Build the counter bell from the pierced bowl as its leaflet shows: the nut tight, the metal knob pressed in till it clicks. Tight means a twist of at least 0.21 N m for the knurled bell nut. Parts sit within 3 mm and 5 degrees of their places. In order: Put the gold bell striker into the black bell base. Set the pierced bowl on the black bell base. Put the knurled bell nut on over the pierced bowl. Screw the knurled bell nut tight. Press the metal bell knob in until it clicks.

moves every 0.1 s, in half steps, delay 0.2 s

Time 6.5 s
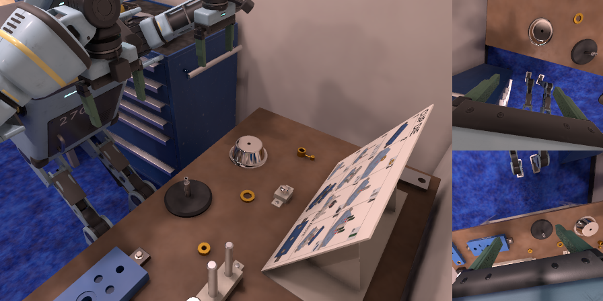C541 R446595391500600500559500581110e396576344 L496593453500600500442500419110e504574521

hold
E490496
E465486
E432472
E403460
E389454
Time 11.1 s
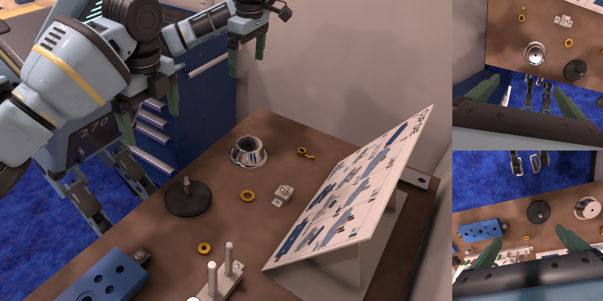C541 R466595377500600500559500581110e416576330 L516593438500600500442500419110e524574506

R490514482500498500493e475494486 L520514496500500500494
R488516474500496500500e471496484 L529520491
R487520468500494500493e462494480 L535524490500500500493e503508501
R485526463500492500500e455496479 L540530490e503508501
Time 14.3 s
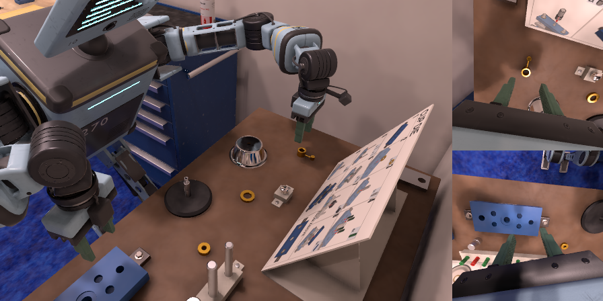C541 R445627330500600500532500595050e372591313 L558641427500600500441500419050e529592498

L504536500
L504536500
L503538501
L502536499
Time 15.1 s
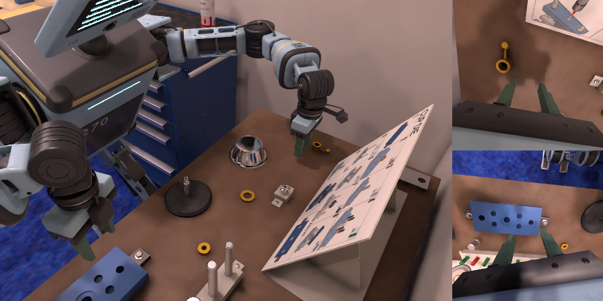C541 R445627331500600500532500595050e372591313 L559655427500600500441500419044e530598498

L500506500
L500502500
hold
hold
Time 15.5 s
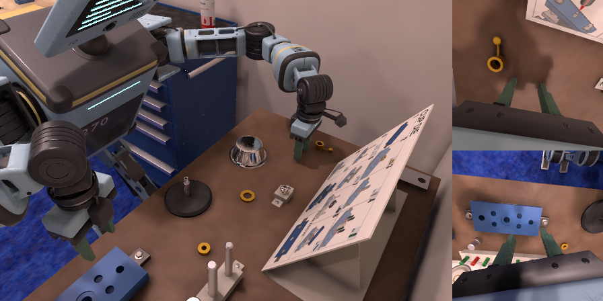C541 R445626331500600500532500595050e372591313 L559658427500600500441500419044e530600498

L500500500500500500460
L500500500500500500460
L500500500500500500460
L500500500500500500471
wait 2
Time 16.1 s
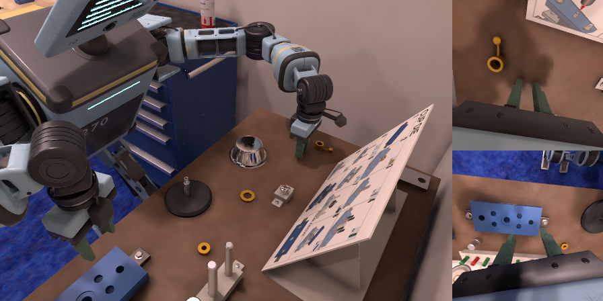C541 R445627331500600500532500595050e373591313 L559658427500600500441500419015e530600498

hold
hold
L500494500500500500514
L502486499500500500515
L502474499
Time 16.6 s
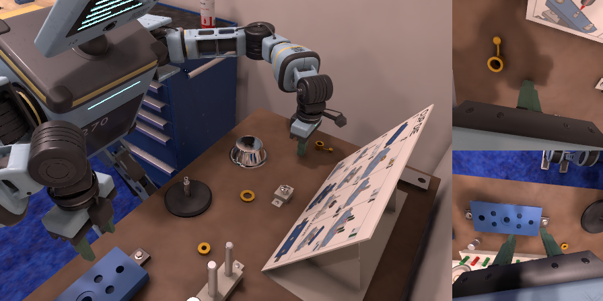C541 R445627331500600500532500595050e373591313 L559658427500600500441500419000e530600498

L501466502502500499516
L511462508
L524464514500500500514
L536476519
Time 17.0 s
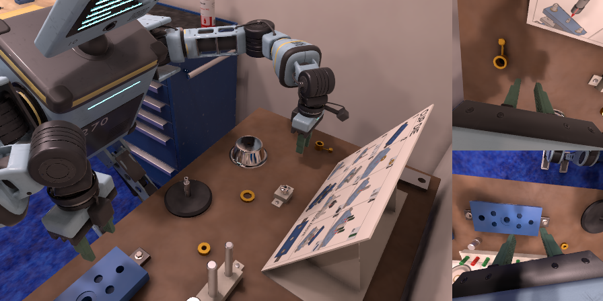C541 R445627331500600500532500595050e373591313 L559652427500600500441501419029e530598498

L542488523500500500508
L546496523e501492497
L545500521
L536512517
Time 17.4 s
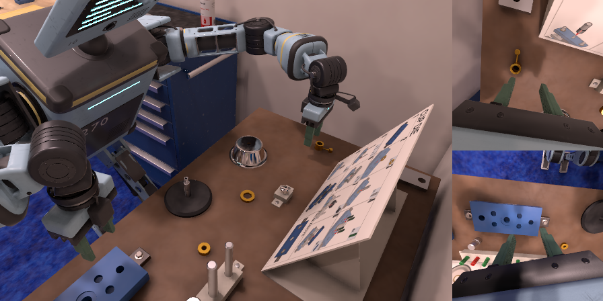C541 R445627331500600500532500595050e372591313 L567647431500600500441500419050e530596498

L525522512
L513524507
L505516502
L500510500
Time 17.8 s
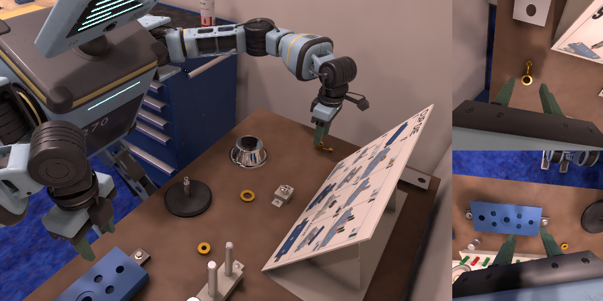C541 R445626331500600500533500595050e373591313 L574650434500600500441500419050e530597497

hold
hold
hold
L500506500
L501512502
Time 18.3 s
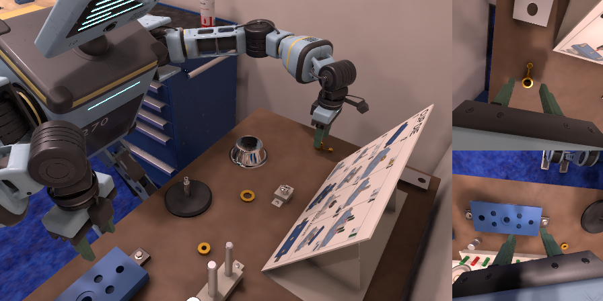C541 R445626331500600500532500595050e373591313 L574652434500600500441500419050e530598497

L501520502
L501522502
L501522502
L501516502
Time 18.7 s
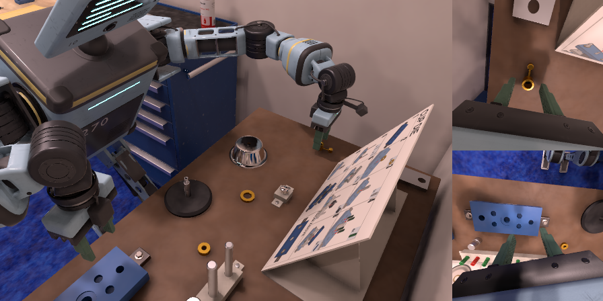C541 R445627331500600500532500595050e373591313 L575655435500600500441500419050e530599498

L500508500
L500502500
hold
hold
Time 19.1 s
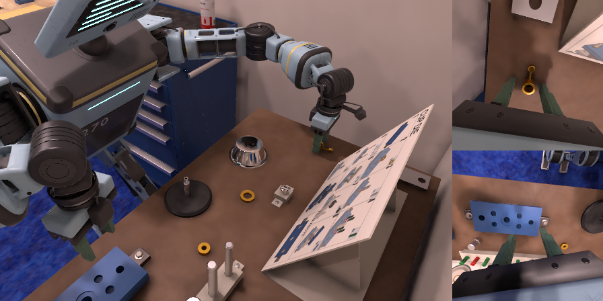C541 R445627331500600500532500595050e373591313 L575658435500600500441500419050e530600498

L500500500500500500460
L500500500500500500460
L500500500500500500460
hold
hold
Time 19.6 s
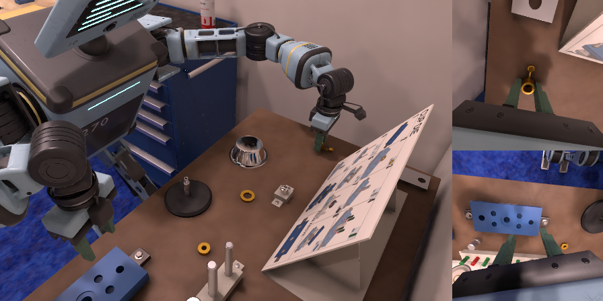C541 R445627331500600500532500595050e373591313 L575658435500600500441500419025e530600498

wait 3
L500494500
L500488500
L499480498
L499476498
L500466500
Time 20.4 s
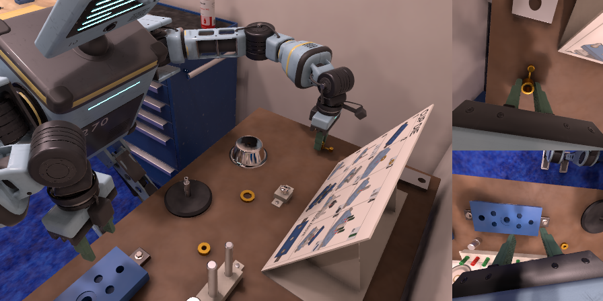C541 R445627331500600500532500595050e373591313 L575657435500600500441500419024e530600498

L500458500
L497452499
L490448494
L479444491
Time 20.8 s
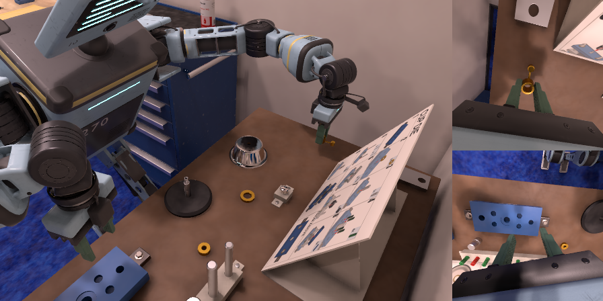C541 R445627331500600500532500595050e373591313 L575650435500600500441500419024e530597498

L466446484
L450456475
L434470465
L426480460e497484495
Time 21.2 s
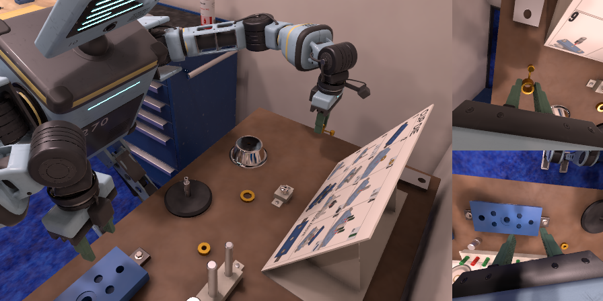C541 R445627331500600500532500595050e373591313 L570638433501600500441500419024e529592498

L424488459499502503500e497482490
L424492459
L424494459
L425494461
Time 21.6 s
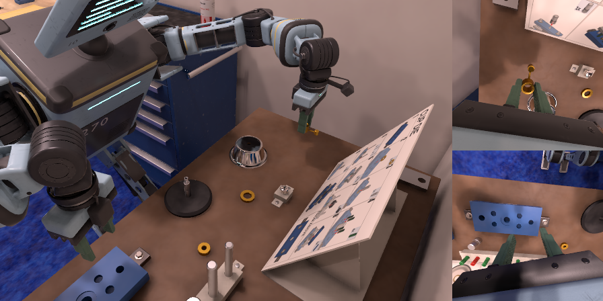C541 R445626331500600500532500595050e373591313 L555633425500600500441500419024e528589497

L427494462
L426496460
L424498459
L424498459
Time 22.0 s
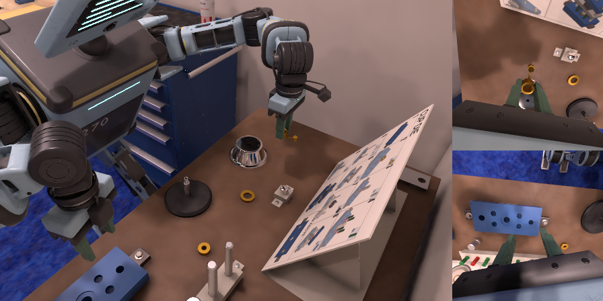C541 R445627331500600500532500595050e373591313 L539632417500600500441500419024e528587493

L424496459e492484464
L425494461
L425494461
L424494459
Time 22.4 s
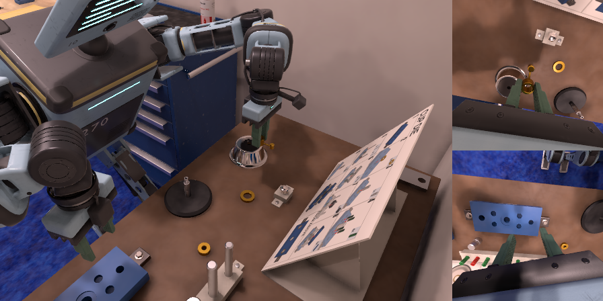C541 R445626331500600500532500595050e373591313 L523632408500600500441500419024e527585485

L424492459
L424494459
L425496459
L429496461e476486447
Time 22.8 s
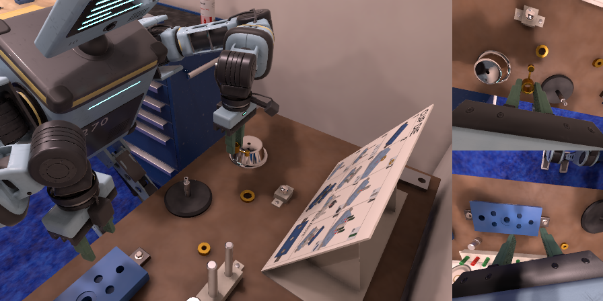C541 R445627331500600500532500595050e373591313 L506630400500600500441500419024e524582475

L434496465e474482452
L441498471
L448502471
L454506475
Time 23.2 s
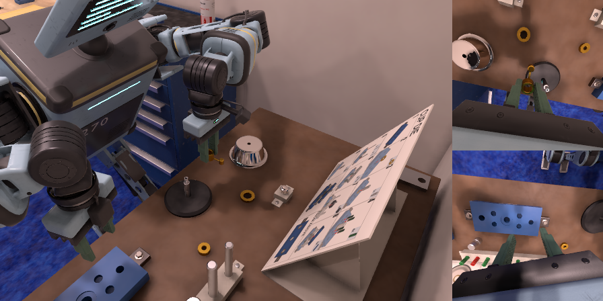C541 R445627330500600500532500595050e373591313 L491629392500600500441500419024e519580464

L462510480
L474512485
L483514489
L490516494
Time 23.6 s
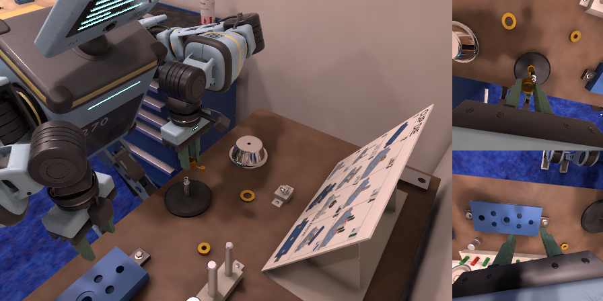C541 R445627330500600500532500595050e373591313 L480631387500600500441500419024e515579456

L496514497
hold
L500502500
hold
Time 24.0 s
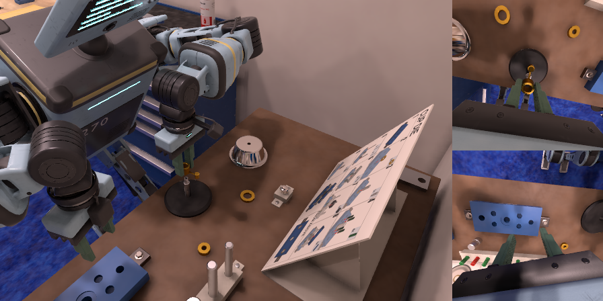C541 R445627331500600500532500595050e373591313 L478634385500600500441500419024e514581454

hold
L501506497
L500514496
L500522496500498500500
L501524497
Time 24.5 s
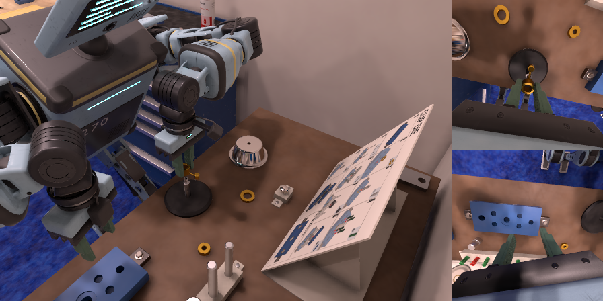C541 R445626331500600500532500595050e373591313 L478634385500600500441500419024e514581453

L502522499499500498500
L502518499
L500510500
hold
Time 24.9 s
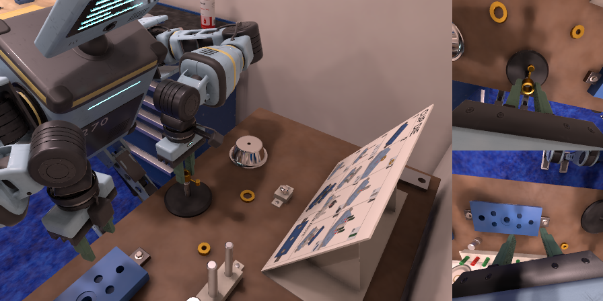C541 R445627330500600500532500595050e373591313 L478639384500600500441500419024e514584453

hold
L500500500
L500504500
L500508500
L500510500
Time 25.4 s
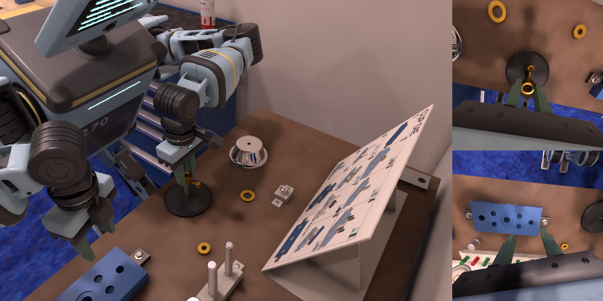C541 R445626331500600500532500595050e373591313 L478641384500600499441500419024e514584453

L500510500
L500512500
L500512500
L500512500
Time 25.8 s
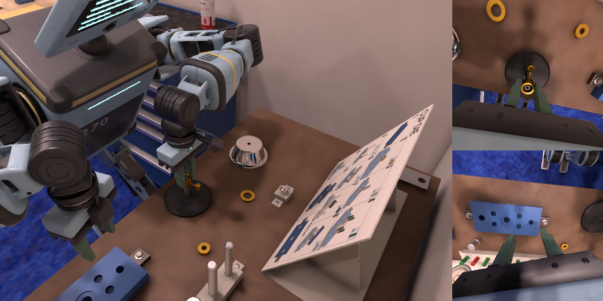C541 R445626331500600500532500595050e373591313 L478643384500600500441500419024e514585452

L500512500
L498512501
L498510501
L498510501
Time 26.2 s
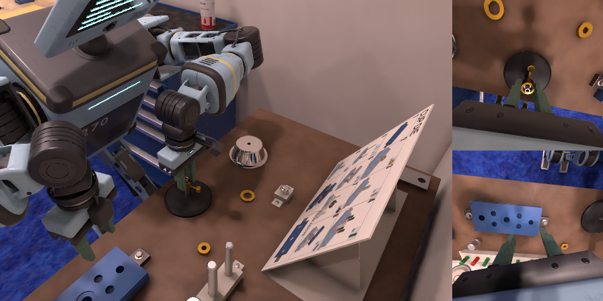C541 R445627331500600500532500595050e373591313 L478645384500600499441500419024e515587452

L500512500
L500512500
L500510500
L500510500
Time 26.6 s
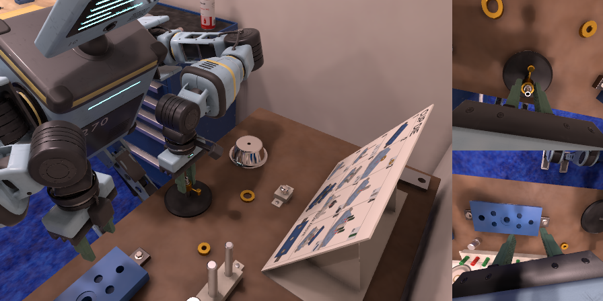C541 R445627330500600500532500595050e373591313 L478648384500600500441500419024e515588452

L500510500e500500500
L500512500e500500500
L500512500e500500500
L498512501
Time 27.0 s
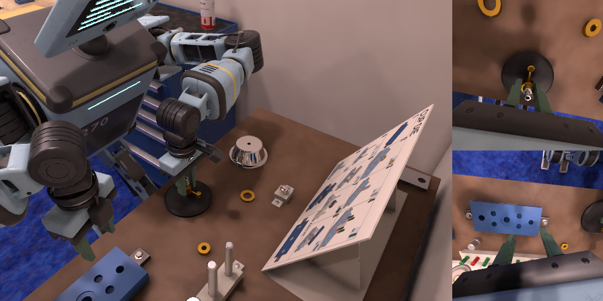C541 R445626331500600500532500595050e373591313 L478650384500600499441500419024e515589452

L500510500
L500512500
L500512500
L500510500
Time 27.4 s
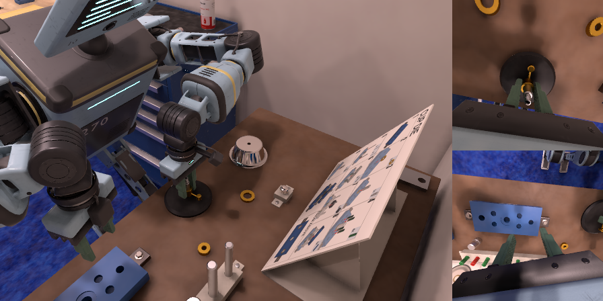C541 R445627331500600500532500595050e372591313 L478653384500600499441500419024e515590452

L500510500
L500500500
hold
hold
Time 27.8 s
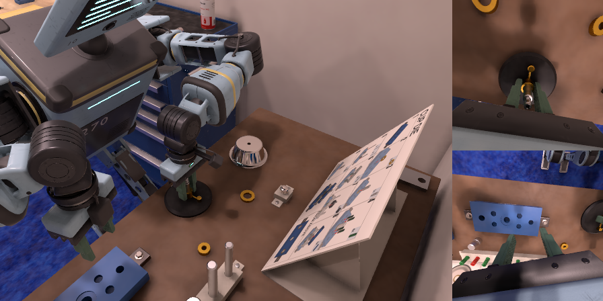C541 R445626331500600500532500595050e372591313 L478654384501600499441500419024e515591452

hold
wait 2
L500500500500500500516
L498500501
hold
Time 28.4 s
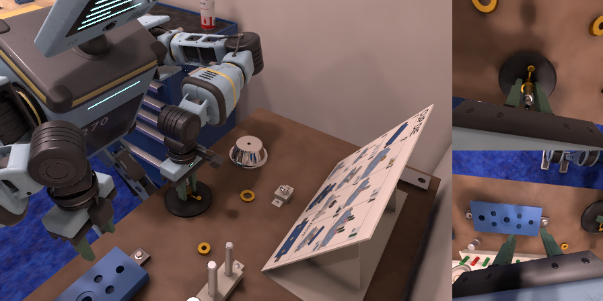C541 R445627330500600500533500595050e372591313 L478654384500600499441500419024e515591452

hold
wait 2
L501494502
L503488501
L502480499
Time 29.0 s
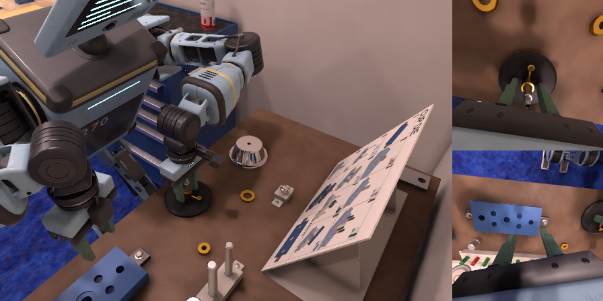C541 R445627331500600500532500595050e372591313 L478654384500600499441500419040e515591452

L501472497
L501462497
L502456499
L504446498
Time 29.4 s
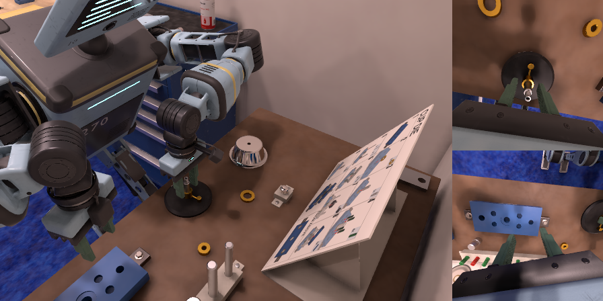C541 R445627331500600500532500595050e372591313 L478649384500600499441500419040e515589452

L504440500500500500508
L508434507
L517436518501500502510
L534454534
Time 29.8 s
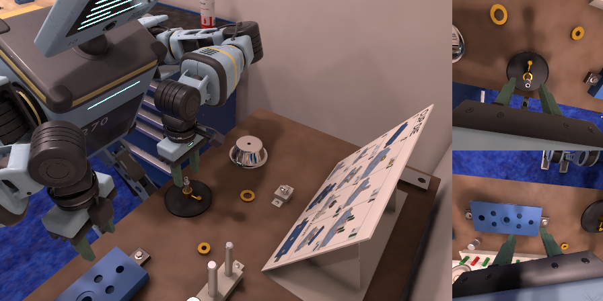C541 R445627330500600500532500595050e372591313 L479637384500600499441500419048e514584453

L548476547500498500510e526488556
L555490556e527490563
L555498559502500499510
L553502560
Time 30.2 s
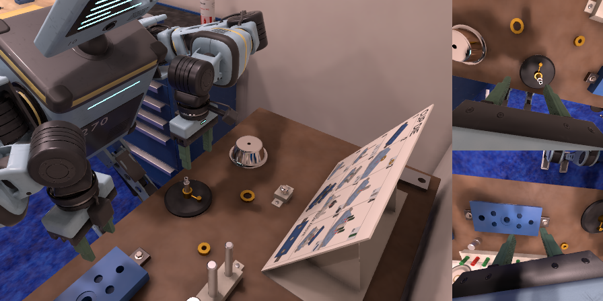C541 R445627331500600500532500595050e372591313 L487629392500600499442499419068e517579461

L552502558500500500510
L551500557
L552500558501500502510
L554502557
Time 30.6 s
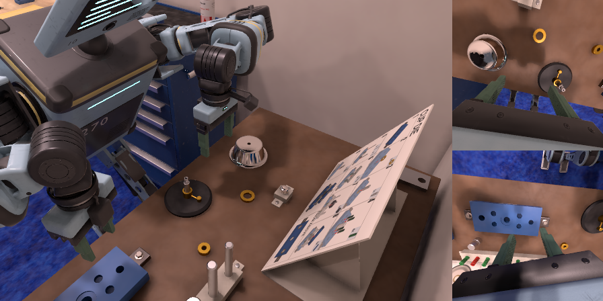C541 R445627330500600500532500595050e372591313 L498629405500600499442499419088e523580476

L555502556502500499508e509506563
L555500555e505500563
L552500554
L544514549
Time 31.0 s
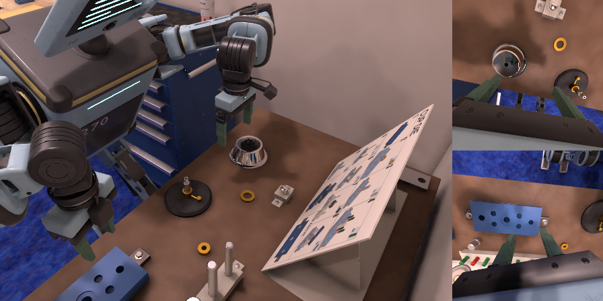C541 R445626331500600500532500595050e372591313 L510629417500600500441500419106e527583490

L535530540
L520542524
L507544510
L502540504
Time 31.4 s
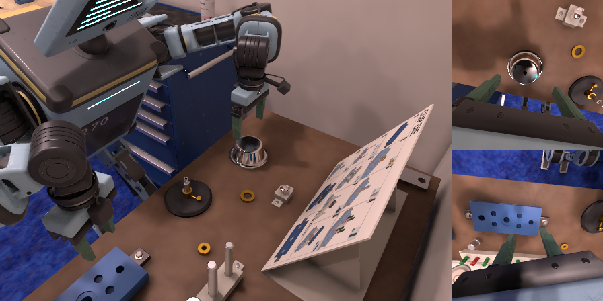C541 R445627331500600500532500595050e372591313 L519633426500600500441500419106e528586502

L501532502
L500522500
L499514498
L499508498
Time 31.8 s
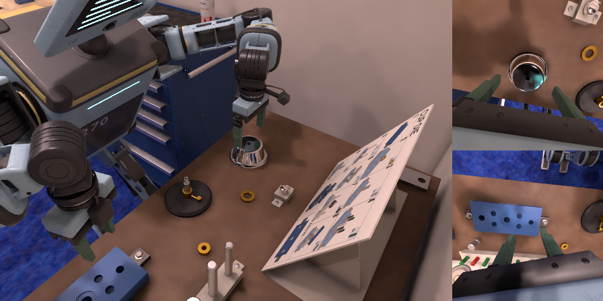C541 R445627331500600500533500595050e372591313 L520641427500600500441500419106e529590503

hold
hold
hold
L502504499
L502512499500500500494
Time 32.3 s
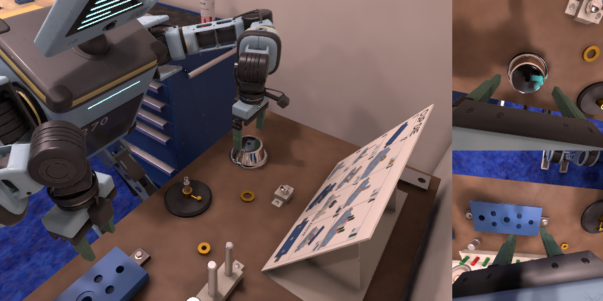C541 R445626331500600500532500595050e372591313 L519642427500600500442500419106e529591503

L500522500
L501528502
L501530502
L502530499e501508502
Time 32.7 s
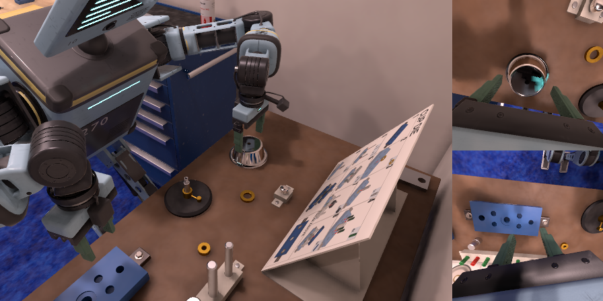C541 R445627331500600500532500595050e372591313 L520646427500600500442500419100e529592503

L502524499e501504502
L500516500
L500508500
hold
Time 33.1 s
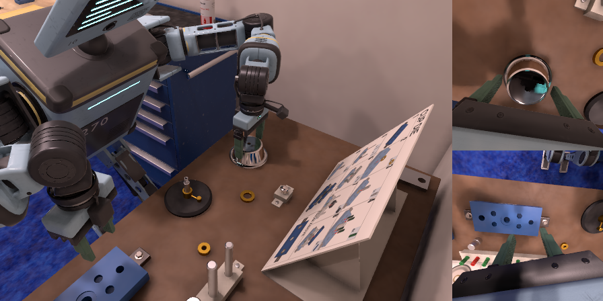C541 R445626330500600500532500595050e372591313 L520651427500600500442500419100e529595503

hold
hold
L498500501500500500460
L498500501500500500460
L500500500500500500460
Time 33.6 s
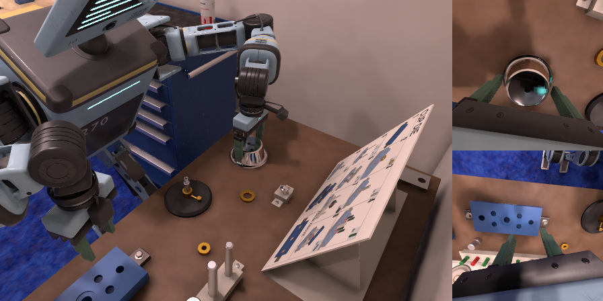C541 R445627331500600500532500595050e372591313 L520652427500600500442500419100e529595503

L500500500500500500490
L500500500500500500490
L500500500500500500490
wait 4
L500496500
L500492500
L500488500
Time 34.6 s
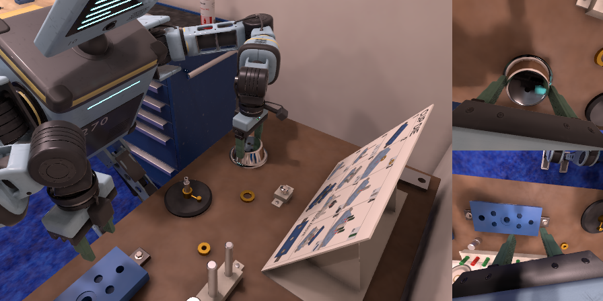C541 R445627331500600500532500595050e372591313 L520652427500600500442500419085e529595503

L500484500
L499476498
L499472498
L499468498
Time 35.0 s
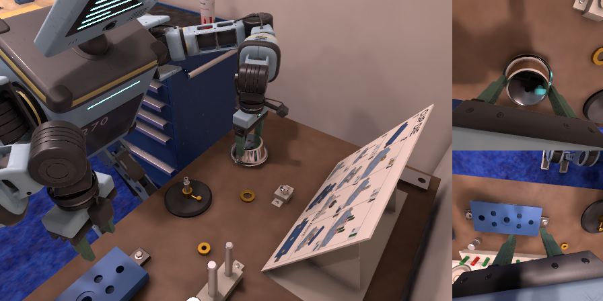C541 R445627331500600500532500595050e372591313 L520649427500600500442500419085e529594503

L500464500
L500458500
L500454500
L497448499e495472498
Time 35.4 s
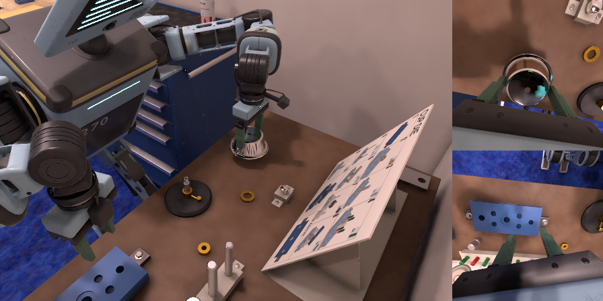C541 R445627331500600500532500595050e372591313 L520642427500600500441500419085e529591503

L495446498e495472498
L485452485e496476484
L473462471e495474466
L466478462
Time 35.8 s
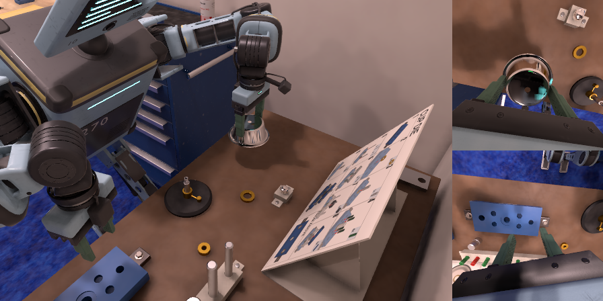C541 R445626331500600500532500595050e372591313 L519631426500600500442500419085e528586503

L461490457
L460498456
L460500456
L458500457
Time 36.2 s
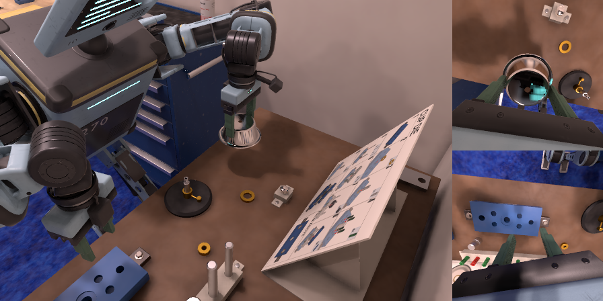C541 R445627330500600500533500595050e372591313 L511627418500600500442500419085e527582494

L458498457
L458498457e487486450
L456498456498502501500e485486451
L456498456e484490449
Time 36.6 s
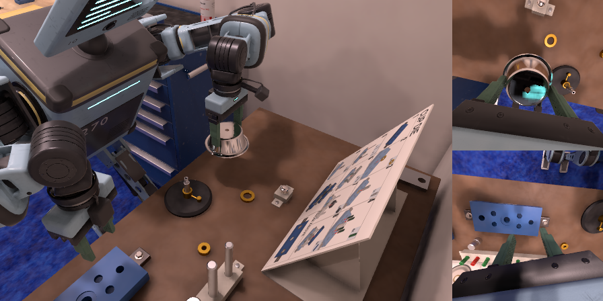C541 R445627331500600500532500595050e372591313 L502627409500600500442500419085e525581483

L457498458e483494448
L458500459e481494449
L459500458e482496453
L459498458e478494451
